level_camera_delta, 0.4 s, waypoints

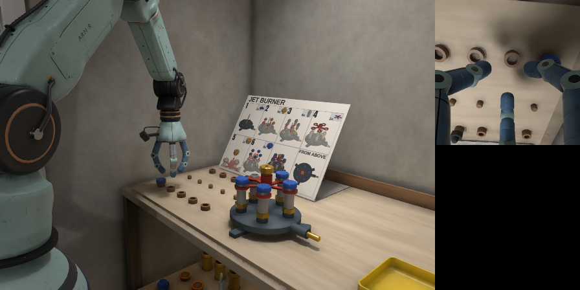R -136 300 954, 0 100 -2, -24 2 97, 43, tips 0 -30 147, 25 15 146, -26 15 147. Camera 379, 0 23 97, 100 0 0

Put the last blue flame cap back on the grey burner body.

R458527548500499500501t500500500i500500500m499500500
